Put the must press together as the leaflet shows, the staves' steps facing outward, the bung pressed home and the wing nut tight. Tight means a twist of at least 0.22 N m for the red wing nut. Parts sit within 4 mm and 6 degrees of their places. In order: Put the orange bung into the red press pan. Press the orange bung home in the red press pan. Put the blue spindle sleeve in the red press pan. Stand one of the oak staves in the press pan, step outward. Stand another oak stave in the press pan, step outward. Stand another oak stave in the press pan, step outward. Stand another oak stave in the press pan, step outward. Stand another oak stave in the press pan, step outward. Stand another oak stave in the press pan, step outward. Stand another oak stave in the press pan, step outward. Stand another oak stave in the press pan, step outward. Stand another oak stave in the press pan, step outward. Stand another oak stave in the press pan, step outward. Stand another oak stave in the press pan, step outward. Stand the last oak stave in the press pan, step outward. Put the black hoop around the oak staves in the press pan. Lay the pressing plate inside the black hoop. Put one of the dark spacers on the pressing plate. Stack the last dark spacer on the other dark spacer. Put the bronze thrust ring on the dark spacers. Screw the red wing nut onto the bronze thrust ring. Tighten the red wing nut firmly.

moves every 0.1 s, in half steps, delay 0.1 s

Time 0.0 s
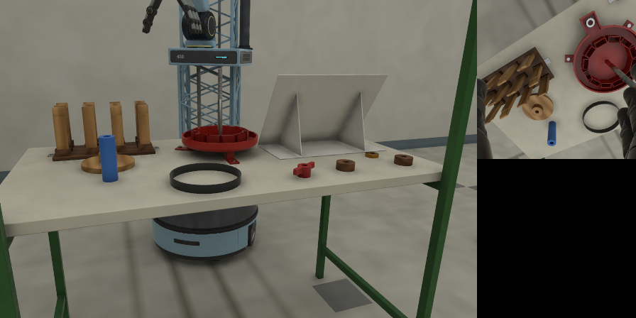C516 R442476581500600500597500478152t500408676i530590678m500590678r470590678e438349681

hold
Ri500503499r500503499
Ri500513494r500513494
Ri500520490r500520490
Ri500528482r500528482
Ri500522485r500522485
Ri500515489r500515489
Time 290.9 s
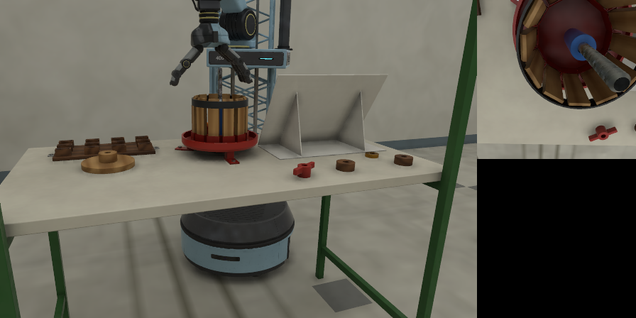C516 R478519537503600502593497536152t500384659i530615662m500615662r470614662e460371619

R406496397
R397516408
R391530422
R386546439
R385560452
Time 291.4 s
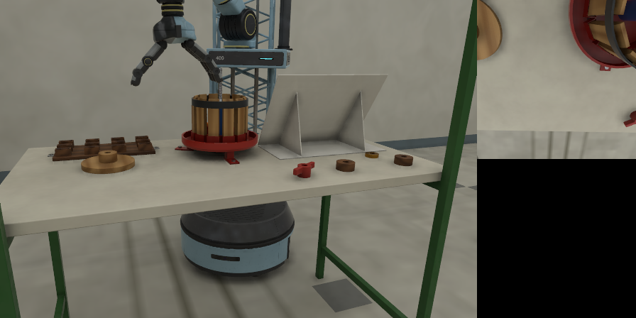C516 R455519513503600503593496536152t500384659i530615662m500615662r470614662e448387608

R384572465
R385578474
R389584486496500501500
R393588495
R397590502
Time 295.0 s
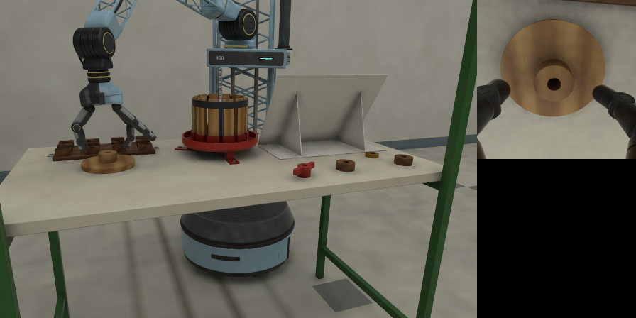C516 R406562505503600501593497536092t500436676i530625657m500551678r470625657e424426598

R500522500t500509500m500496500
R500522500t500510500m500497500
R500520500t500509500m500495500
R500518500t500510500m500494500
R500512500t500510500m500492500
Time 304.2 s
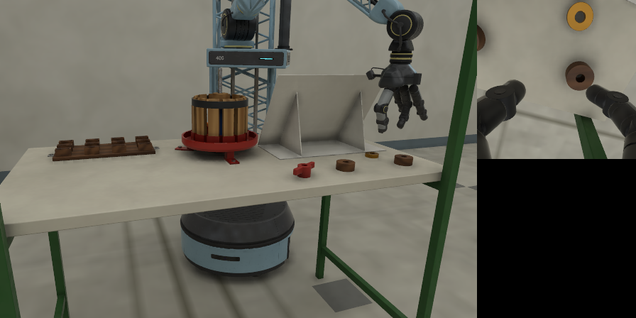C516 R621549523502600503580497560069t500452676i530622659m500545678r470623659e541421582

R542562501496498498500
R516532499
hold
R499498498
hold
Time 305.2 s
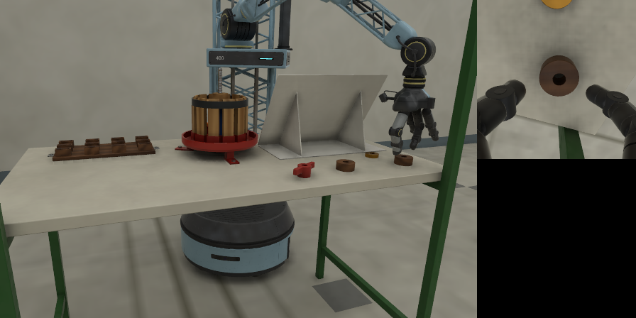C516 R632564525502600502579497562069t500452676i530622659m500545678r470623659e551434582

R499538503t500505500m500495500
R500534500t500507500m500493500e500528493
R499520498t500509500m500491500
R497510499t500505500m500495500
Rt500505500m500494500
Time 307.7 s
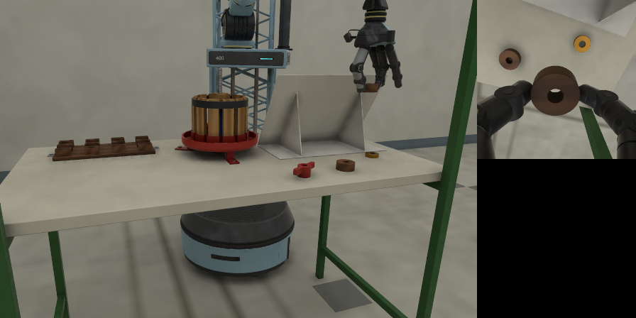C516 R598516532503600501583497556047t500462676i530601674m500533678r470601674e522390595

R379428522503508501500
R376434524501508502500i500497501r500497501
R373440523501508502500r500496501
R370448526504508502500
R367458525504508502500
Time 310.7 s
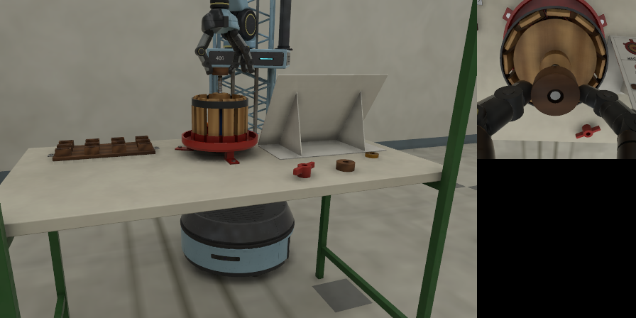C516 R486510553501600501593499536047t500462676i530595676m500533678r470595676e469359633

R501572502
R501548502
R501522502
hold
hold
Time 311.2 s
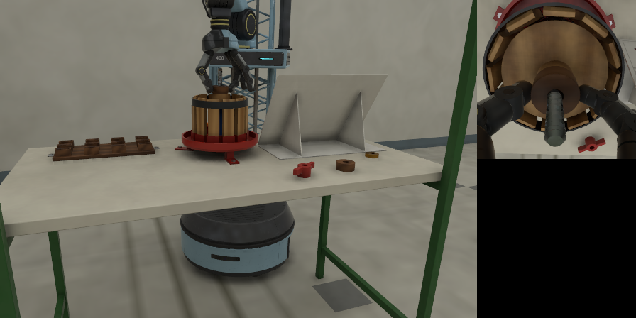C516 R486523553501600501593499536047t500462676i530595676m500533677r470595676e467365624

Rt500512497m500484496
R500500500t500504499m500494499
R500498500t500499500m500500501
Rm500501500
R500496500t500499500
Rt500499500m500500499
R500494500t500497500i500502499m500503500r500502499
R500490500t500498500i500504498r500504498
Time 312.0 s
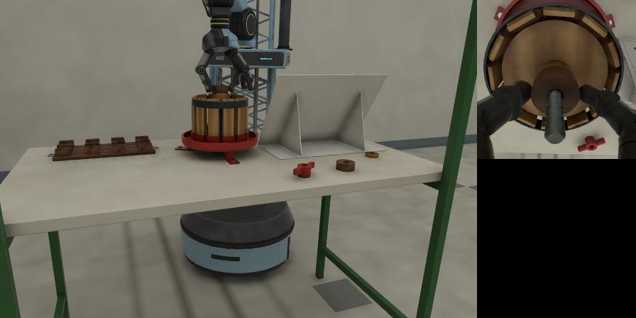C516 R486523553501600501593499536052t500460676i530595676m500535678r470595676e467365624

R505466497t500495500i500510495m500506500r500510495
R516442492500496500500t500492500i500518490m500508500r500518490
R551430475500490500500t500494500i500520488m500508500r500517490
R587436460502484499500i500517488r500514491
R614446447502480499500i500511491r500511492
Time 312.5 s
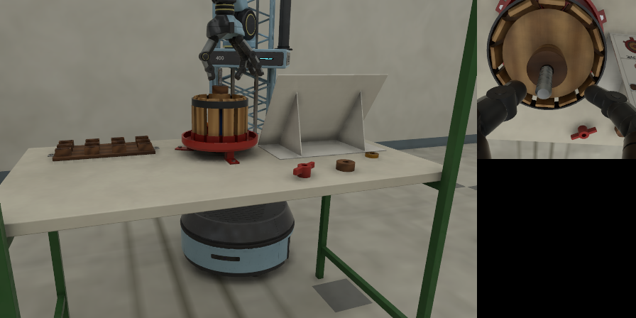C516 R492511550501600500592499540067t500453676i530615665m500544678r470613666e469361629

R620454445502478499500i500507494r500509493
R622464444500478500500r500507494
R623472443500478500500
R625482442500478500500i500501499
R625490442499478498500
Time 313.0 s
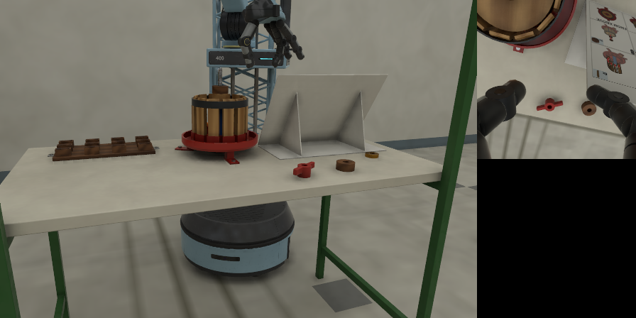C516 R523501536501600502583498556069t500453676i530624657m500545678r470624657e479364621

R625504442499478498500r500501500
R626516443499478498500
R623528443499476498500
R620538445499478498500
R614554447499480498500
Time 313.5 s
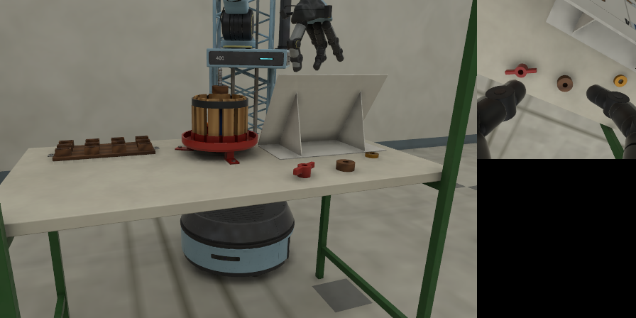C516 R554504522501600503570497572069t500452676i530624657m500545678r470625657e491377603

R609568450499480498500
R592584457499482498500
R573596465497486499500
R547602477497492499500
R531604486497494499500e525568461
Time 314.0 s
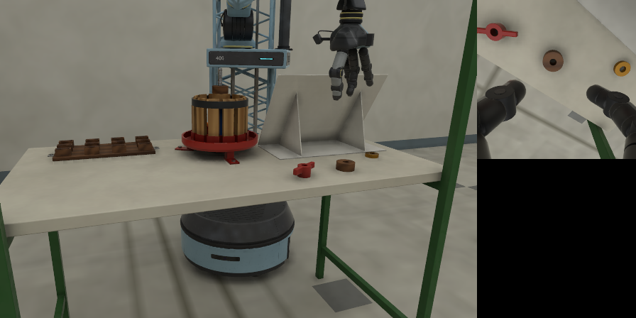C516 R578524511501600504558497581069t500452676i530624657m500545678r470625657e507399586

R516604492
R507604496
R502606499
R498602501
R496588501
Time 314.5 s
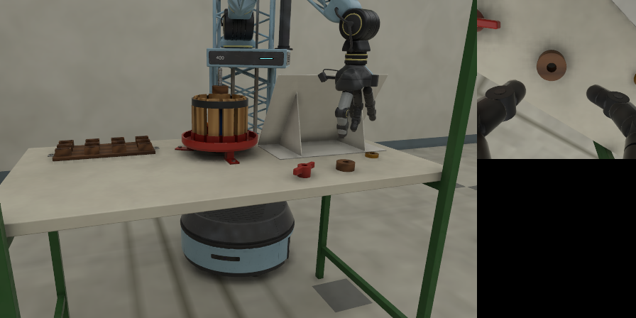C516 R582550509501600503557497582069t500452676i530624657m500545678r470625657e513416577

R498566501
R498536501
R500514500
hold
hold
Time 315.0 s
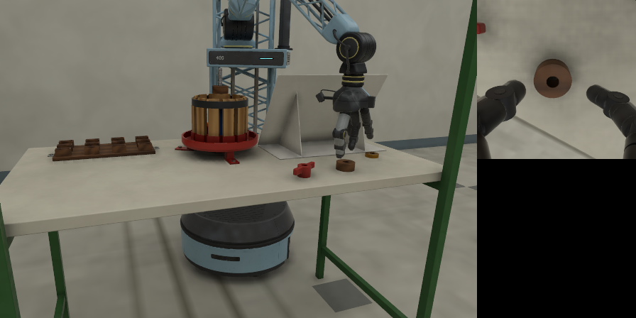C516 R581562509501600503557497582069t500452676i530624657m500545678r470625657e515424574

hold
R501524497
R503548493t500502500m500498500
R503560493t500505500m500495500
R503548493499500498500t500507500m500493500
R500526500t500509500m500491500
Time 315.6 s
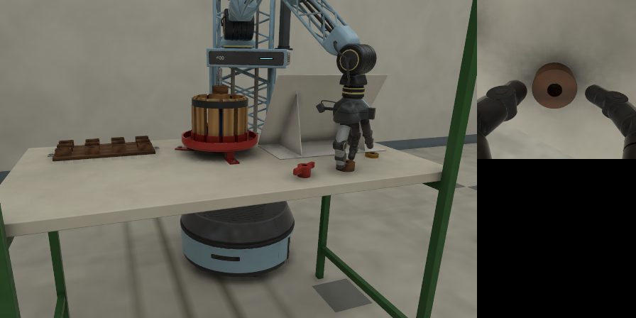C516 R582571508501600503557497582065t500455676i530624657m500543678r470625657e517430572

Rt500505500m500495500
R500500500t500505500m500495500
Rt500501500m500499500
Rt500504499i500499501m500493499r500499501
Rt500510498i500494505m500485496r500495504
Rt500515497i500493506m500477494r500492507
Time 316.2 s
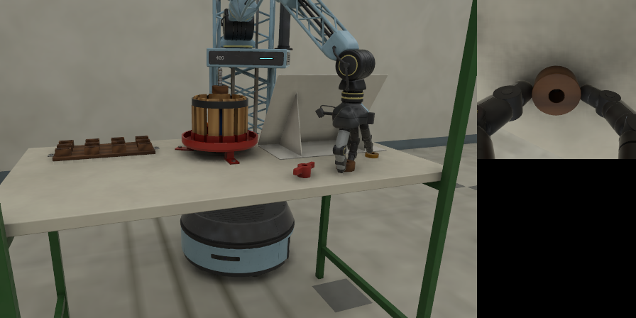C516 R582573508502600502557497582050t500461676i530624657m500535678r470625657e517432572

Ri500492506m500479494r500492506
R500496500t500516496i500492506m500479494r500492506
R500488500i500492506r500492506
R500462500i500492505r500492505
R500434500i500492505r500492505
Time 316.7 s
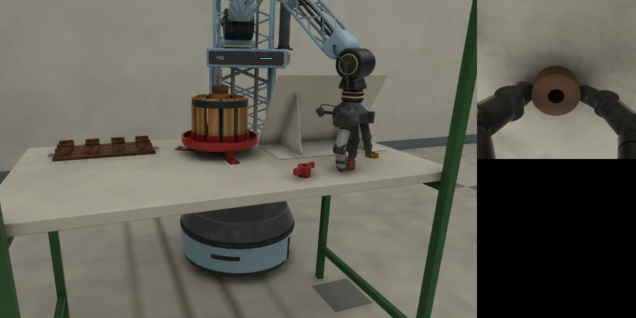C516 R582572508502600502557497582047t500463675i530612667m500533677r470613667e517432572

R498398501i500492505r500492505
R496376501i500492505r500492505
R492362503i500492505r500492504
R484364508501504502500i500492504r500495503
R471366515503506501500
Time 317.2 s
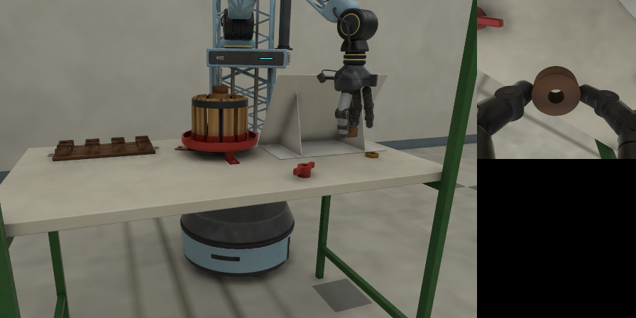C516 R581544509502600502557498582047t500463675i530600674m500533677r470600674e513415577

R457372522503508501500r500497501
R440380529502512499500i500497501r500499500
R427390538501516502500
R413400542501518502500r500497501
R406410547503518501500
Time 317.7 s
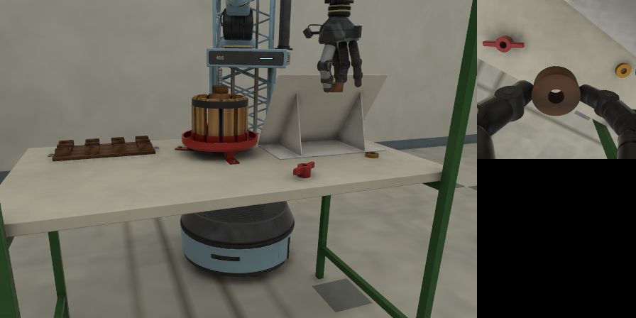C516 R567514515502600501565498576047t500463675i530594676m500533677r470598675e502391590

R398420550503520501500
R393428553503520501500e436428577
R390440558503522501500
R381452559503522501500
R379468560503524501500
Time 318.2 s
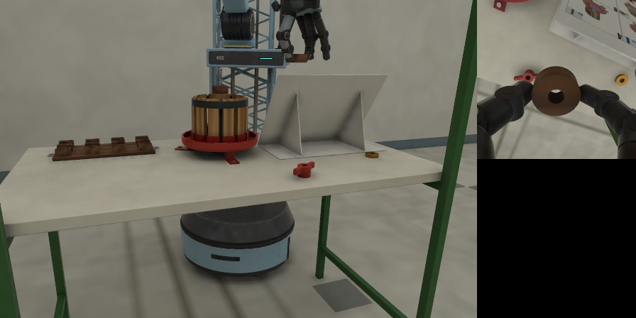C516 R541496528502600501577498564047t500463675i530594676m500533677r470594676e487371610

R379482563503524501500
R376498563503524501500
R377508562503524501500
R382522561503524501500
R390530555501522502500
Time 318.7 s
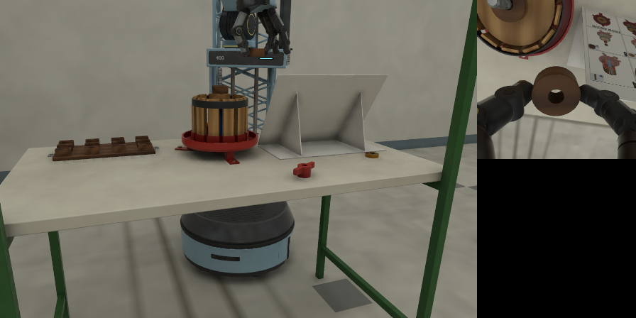C516 R511494544503600501589497546047t500463675i530594676m500533677r470594676e477359630

R412530545500518500500
R439522532500512500500
R468512517
R489506505501502502500
hold
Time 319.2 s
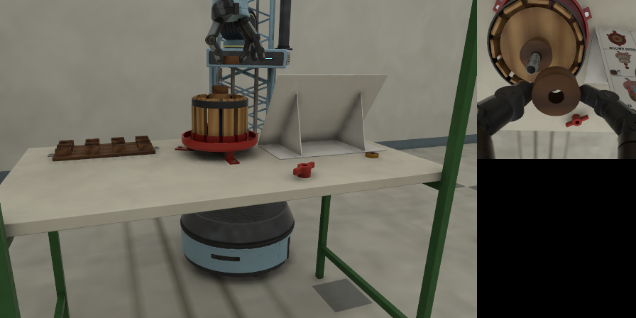C516 R494500552503600501593497536047t500463675i530594676m500533677r470594676e472356637

hold
hold
R475500502
R455502504501500502500
R450506505
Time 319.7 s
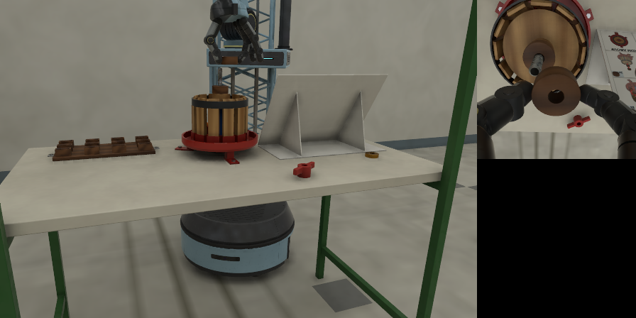C516 R492500552502600501593497536047t500463675i530594676m500533677r470594676e471356637

R466508504
R485514503
R494518502
R500526500498500501500
R502534499
